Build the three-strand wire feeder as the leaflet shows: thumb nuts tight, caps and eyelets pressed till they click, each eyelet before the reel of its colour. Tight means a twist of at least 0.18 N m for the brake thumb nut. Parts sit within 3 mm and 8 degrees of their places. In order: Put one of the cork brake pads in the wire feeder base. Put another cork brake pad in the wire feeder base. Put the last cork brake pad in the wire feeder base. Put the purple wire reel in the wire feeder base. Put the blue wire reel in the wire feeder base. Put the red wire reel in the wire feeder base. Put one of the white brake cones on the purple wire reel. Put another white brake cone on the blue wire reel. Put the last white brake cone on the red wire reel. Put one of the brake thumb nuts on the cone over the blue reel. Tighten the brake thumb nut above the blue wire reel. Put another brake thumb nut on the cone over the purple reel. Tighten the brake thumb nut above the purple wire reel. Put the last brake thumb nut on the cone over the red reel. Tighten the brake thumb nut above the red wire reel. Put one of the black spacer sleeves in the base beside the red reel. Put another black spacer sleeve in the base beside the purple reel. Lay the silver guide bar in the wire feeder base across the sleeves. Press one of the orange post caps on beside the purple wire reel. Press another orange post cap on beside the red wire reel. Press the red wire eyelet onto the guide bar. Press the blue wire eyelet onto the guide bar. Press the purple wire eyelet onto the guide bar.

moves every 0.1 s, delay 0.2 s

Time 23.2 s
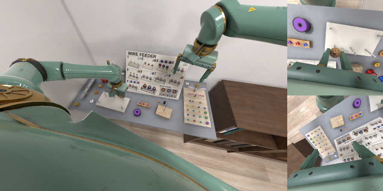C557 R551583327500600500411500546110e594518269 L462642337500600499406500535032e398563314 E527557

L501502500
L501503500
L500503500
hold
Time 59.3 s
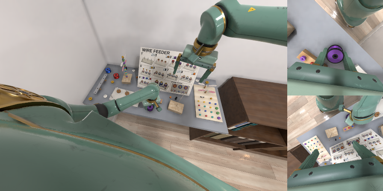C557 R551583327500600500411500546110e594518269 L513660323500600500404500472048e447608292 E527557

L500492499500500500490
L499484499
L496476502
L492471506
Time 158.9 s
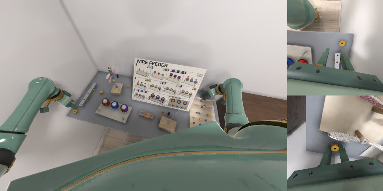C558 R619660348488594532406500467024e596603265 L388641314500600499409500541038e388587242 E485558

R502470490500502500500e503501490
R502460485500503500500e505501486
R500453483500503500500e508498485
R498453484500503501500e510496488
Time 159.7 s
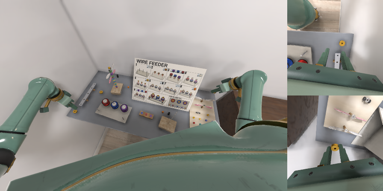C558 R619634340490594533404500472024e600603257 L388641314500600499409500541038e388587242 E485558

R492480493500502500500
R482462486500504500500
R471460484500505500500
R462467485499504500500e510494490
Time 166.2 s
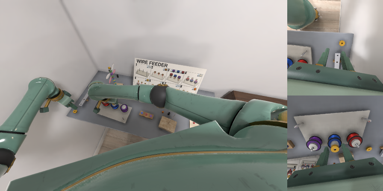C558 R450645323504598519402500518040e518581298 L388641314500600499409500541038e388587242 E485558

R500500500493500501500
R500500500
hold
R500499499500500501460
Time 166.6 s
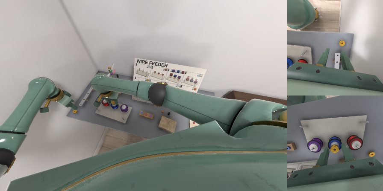C558 R450646323501600500402501518040e517579298 L388641314500600499409500541038e388587242 E485558

hold
hold
hold
hold
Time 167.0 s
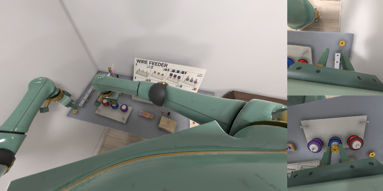C558 R450646323500600500402500518024e517579299 L388641314500600499409500541038e388587242 E485558

R500500500
R500501500
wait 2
R499501500500518500500
R499501500500535500500
R499501500500541500500e499499500
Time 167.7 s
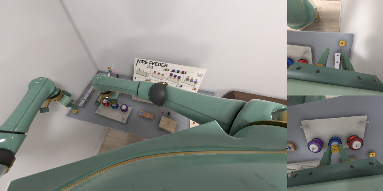C558 R450646323500600500402500521024e517579299 L388641314500600499409500541038e388587242 E485558

R499501500500539500515
R499501500500525500512
hold
R501500500501502500500
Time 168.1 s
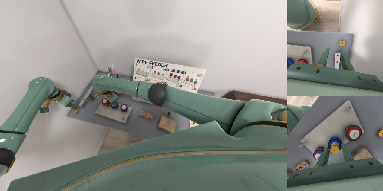C558 R449646324500600500429500570039e517579298 L388641314500600499409500541038e388587242 E485558

R501499500501497500500
R501499500500477500500
R500500500500456500500
R500500500500447500500
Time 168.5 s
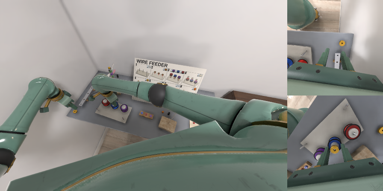C558 R449646324500600500427500568036e517579298 L388641314500600499409500541038e388587242 E485558

R501499500500445500500
R501499500500445500500
R500500500500445500500
R500500500500445500500
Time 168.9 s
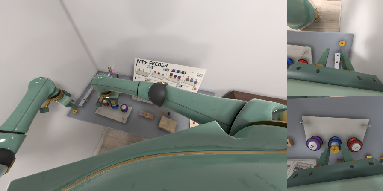C558 R450646323500600500400500496036e517579299 L388641314500600499409500541038e388587242 E485558

R500499499500445500500e499496504
R500499500500445499500
R501500500500445499500
R500499500500445500500
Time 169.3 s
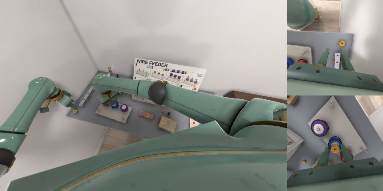C558 R450646323500600500436500424036e517578300 L388641314500600499409500541038e388587242 E485558

R500499500500445500500
R500499500500445500500
R500500499500445500500
R501500499500445500500
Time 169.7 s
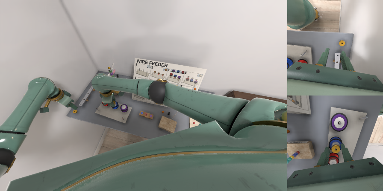C558 R451646323500600500513500401036e517577300 L388641314500600499409500541038e388587242 E485558

R501499499500449500500e501497503
R500499500500469500500
R500500500500489500500
hold
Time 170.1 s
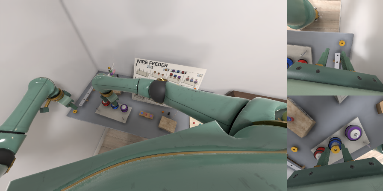C558 R451646324500600500578500438036e517576301 L388641314500600499409500541038e388587242 E485558

R500499500500500500464
hold
hold
R499499500
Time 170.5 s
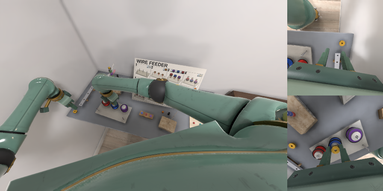C558 R451646324500600500581500441025e517576301 L388641314500600499409500541038e388587242 E485558

R499499500500504501500
R499499500500524501500
R499499500500544500500
R499499500500553500500
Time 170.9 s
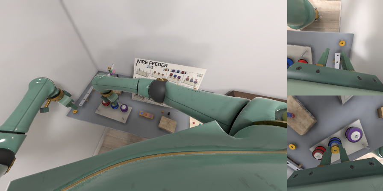C558 R451646324500600500577500436024e517576301 L388641314500600499409500541038e388587242 E485558

R499499500501555500500
R499499501501556500500
R499499501500556500500e500499501
R498499501501556501500
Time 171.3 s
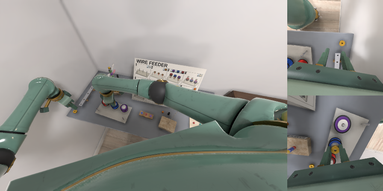C558 R451646323500600500509500400024e517577300 L388641314500600499409500541038e388587242 E485558

R498499501501556500500
R498499502501556500500
R498499502501556501500
R499499502501556501500 L499500500
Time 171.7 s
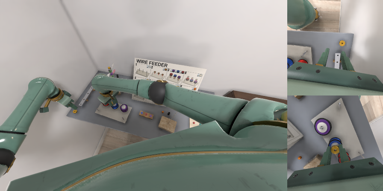C558 R450646323501600500432500426024e517577300 L388641314500600499409500541038e388587242 E485558

R499499502501556501500e501500500
R499499502501556500500
R500499502501555500500
R500499502501555500500
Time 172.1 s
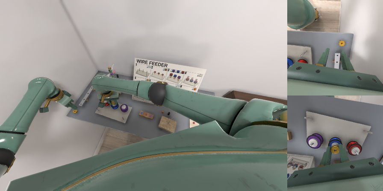C558 R450646323500600500400500501024e517579299 L388641314500600499409500541038e388587242 E485558

R500499502501552500515
R501499502501533500512
R501500500500509500500
R500500500500479500500
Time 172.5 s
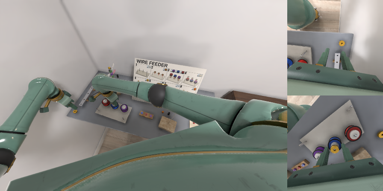C558 R449646324500600500428500569039e517579298 L388641314500600499409500541038e388587242 E485558

R500500499500456500500
R501500499500447500507e502497505
R501499500500446500500
R500499501500445500500
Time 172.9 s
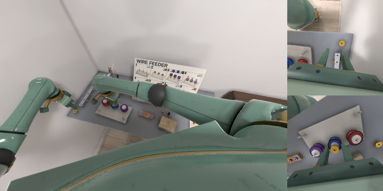C558 R450646323500600500407500536036e517579298 L388641314500600499409500541038e388587242 E485558

R500499500500445500500
R500499499500445500500
R501500499500446500500
R501500500500445500500
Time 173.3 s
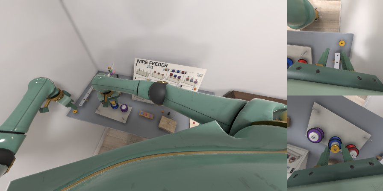C558 R450646323500600501410500456036e517578299 L388641314500600499409500541038e388587242 E485558

R500500500500445500500
R500500500500446499500
R500499499500445499500e499495503
R500499499500445500500
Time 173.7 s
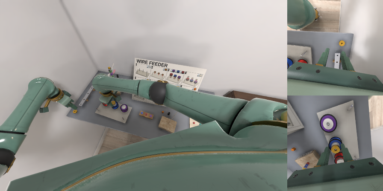C558 R451646323500600500472500404036e518578300 L388641314500600499409500541038e388587242 E485558

R500499500500445500500
R500499500500445500500
R499499499500449500500
R500500499500468500500
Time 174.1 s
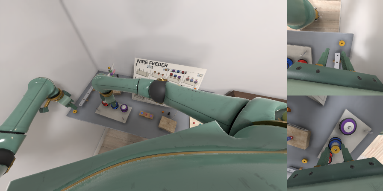C558 R451646323500600500552500415036e517576301 L388641314500600499409500541038e388587242 E485558

R500500500
hold
R500499500500500500464
hold
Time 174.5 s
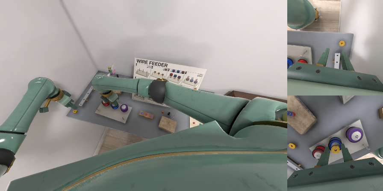C558 R451646324500600500581500441036e517576301 L388641314500600499409500541038e388587242 E485558

hold
hold
R499499500500504501500
R500499500500524501500
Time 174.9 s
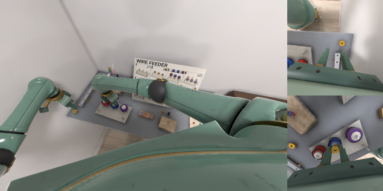C558 R451646324500600500581500441024e517576301 L388641314500600499409500541038e388587242 E485558

R500499500500544500500
R500499500500553500500e499498500
R500499501500555500500
R500499501500555500500
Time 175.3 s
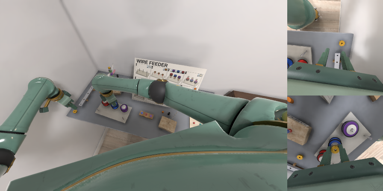C558 R451646323500600500548500412024e517577300 L388641314500600499409500541038e388587242 E485558

R500499501501555500500
R500499501501555500500
R500499501500555500500
R500499501500555500500
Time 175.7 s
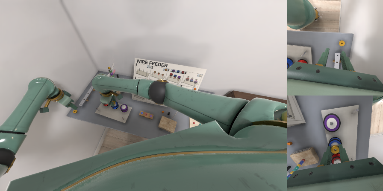C558 R451646323500600500467500406024e517577300 L388641314500600499409500541038e388587242 E485558

R500499501501555500500e500500501
R500499501501555500500
R500499501500556500500
R500499501500555500500
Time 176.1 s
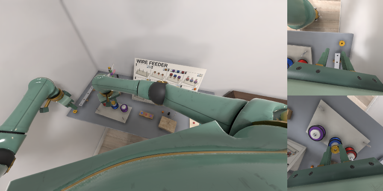C558 R450646323500600500413500451024e517578300 L388641314500600499409500541038e388587242 E485558

R500499501501555500500
R500499501501555500500
R500499501500551500514
R500499501500532500512e500499501
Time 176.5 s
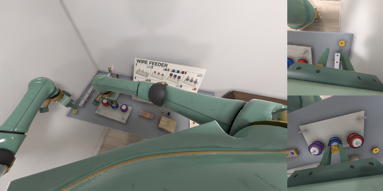C558 R449646323500600500409500541024e517579298 L388641314500600499409500541038e388587242 E485558

R501499500500512500500
R501500500
hold
hold
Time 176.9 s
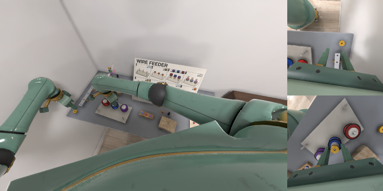C558 R450646324500600500432500573036e517579298 L388641314500600499409500541038e388587242 E485558

hold
R500499500500477500500
R501499500500454500500
R501499500500445500500
R500499499500445500500
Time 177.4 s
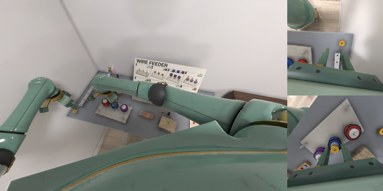C558 R449646324500600500422500563036e517579298 L388641314500600499409500541038e388587242 E485558

R500499499500445500500
R500500500500445500500
R501500500500445500500e501496503
R500500499500446500500
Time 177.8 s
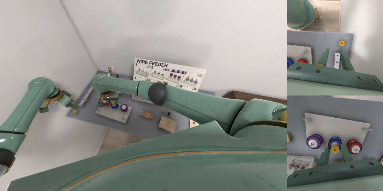C558 R450646323500600500400500496036e517578299 L388641314500600499409500541038e388587242 E485558

R500500499500446500500
R500499499500445500500
R500499500500445500500
R500499500500445500500
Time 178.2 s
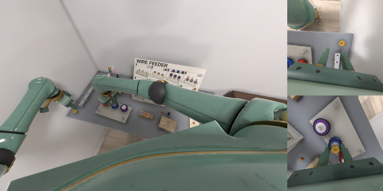C558 R450646323500600500444500417036e517578300 L388641314500600499409500541038e388587242 E485558

R500499500500445500500
R500499500500446500500
R500500499500445500500e500496503
R500500499500449500500
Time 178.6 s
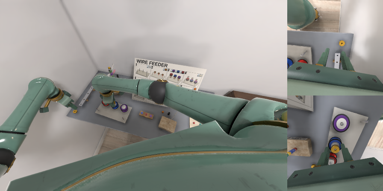C558 R451646323500600500524500403036e517577300 L388641314500600499409500541038e388587242 E485558

R501500500500468500500
R500499500500489500500
hold
R500499500500500500464
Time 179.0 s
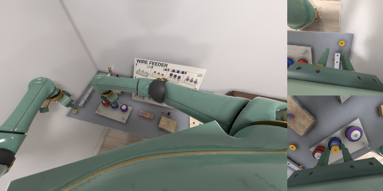C558 R451646323500600500580500440036e517576301 L388641314500600499409500541038e388587242 E485558

hold
R500500500
hold
R500500500500504500500
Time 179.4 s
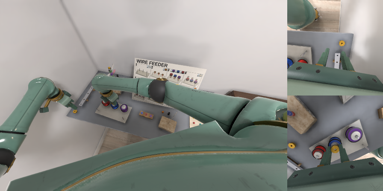C558 R451646324500600500581500441024e517576301 L388641314500600499409500541038e388587242 E485558

R500500500500523500500
R500500500501544500500
R500500500501553500500
R500500500500555500500
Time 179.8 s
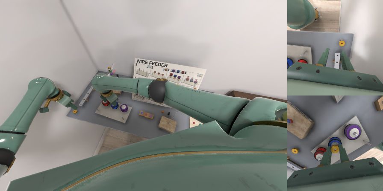C558 R451646323500600500564500423024e517576301 L388641314500600499409500541038e388587242 E485558

R500500500500555500500
R500500500500555500500e501500501
R500500500500555500500
R500500500501555500500
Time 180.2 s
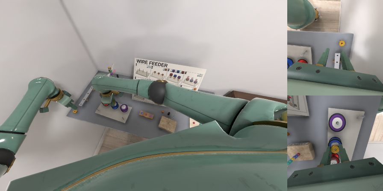C558 R450646323500600500487500401024e517577300 L388641314500600499409500541038e388587242 E485558

R500500500501555500500
R500500500500555500500
R500500500500555500500
R500500500500555500500
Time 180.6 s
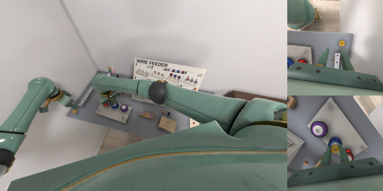C558 R450646323500600500418500443024e517577300 L388641314500600499409500541038e388587242 E485558

R500500500500555500500e500500499
R500499500501555500500
R500499500501555500500
R500499500500550500514
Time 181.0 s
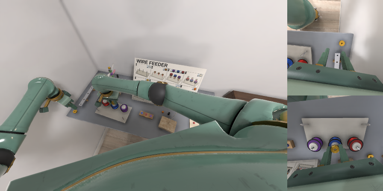C558 R449646323500600500402500522024e517578299 L388641314500600499409500541038e388587242 E485558

R500499500500531500512
R500500500500508500500
R500500500500479500500
R500500500500456500500
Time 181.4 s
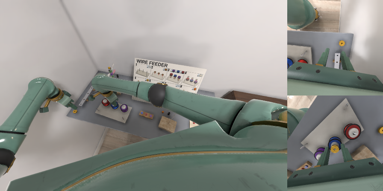C558 R449646324501600500431500572036e517579298 L388641314500600499409500541038e388587242 E485558

R501500499500447500500
R501499499500445500500e502496505
R500499500500445500500
R500499501500445500500
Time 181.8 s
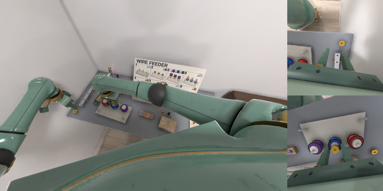C558 R450646323501600500401500517036e517579298 L388641314500600499409500541038e388587242 E485558

R500500500500445500500
R500499500500445500500
R500499499500445500500
R500499499500445500500
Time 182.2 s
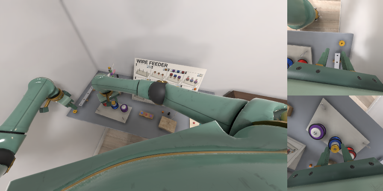C558 R450646323500600501421500438036e517578300 L388641314500600499409500541038e388587242 E485558

R501500500500445500500
R501500500500445500500
R500500500500445500500e499495502
R500500500500446500500
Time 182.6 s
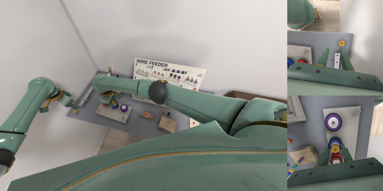C558 R451646323500600500493500400036e517577300 L388641314500600499409500541038e388587242 E485558

R500499499500445500500
R500500499500449500500
R500499500500469500500
R500499500500489500500
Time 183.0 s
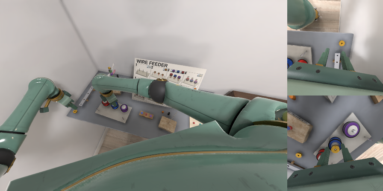C558 R451646323500600500568500427036e517576301 L388641314500600499409500541038e388587242 E485558

hold
R501500499500500500464
hold
R500500500
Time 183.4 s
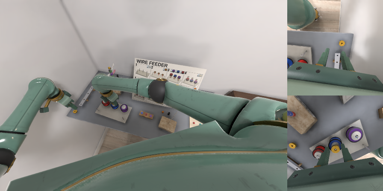C558 R451646324500600500581500441034e517576301 L388641314500600499409500541038e388587242 E485558

hold
R500500500500504500500
R500500500500523500500
R500500500500544500500
R500500500500553500500
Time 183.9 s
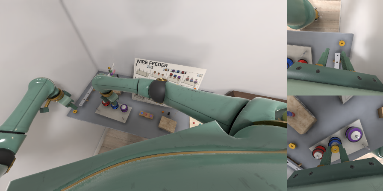C558 R451646324500600500579500439024e517576301 L388641314500600499409500541038e388587242 E485558

R500500501500555500500e500499501
R500500501500555500500
R500500501500555500500
R500500501500555500500
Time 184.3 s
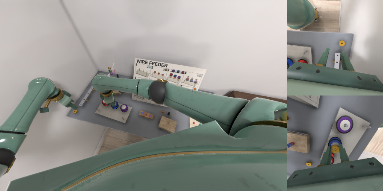C558 R451646323500600500518500402024e517577301 L388641314500600499409500541038e388587242 E485558

R500500501500555500500
R500500501500555500500
R500500501500555500500
R500500501500555500500e499500500
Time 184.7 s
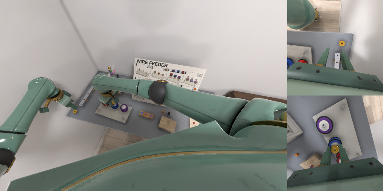C558 R450646323500600500440500420024e517578300 L388641314500600499409500541038e388587242 E485558

R500500501500555500500
R500499501500555500500
R500499501500555500500
R500499501501555500500
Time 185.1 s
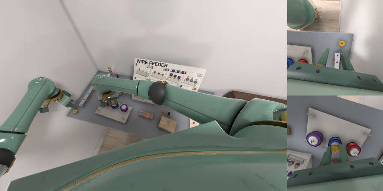C558 R450646323500600500400500491024e517578299 L388641314500600499409500541038e388587242 E485558

R500500501501551499514
R500500501500532500512
R500500500500511500500
hold
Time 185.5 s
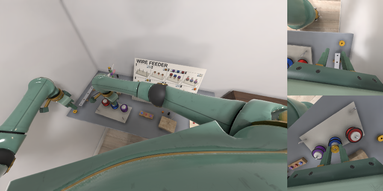C558 R449646324501600500424500566036e517579298 L388641314500600499409500541038e388587242 E485558

hold
hold
R500499500500477500500e501497504
R500499500500454500500
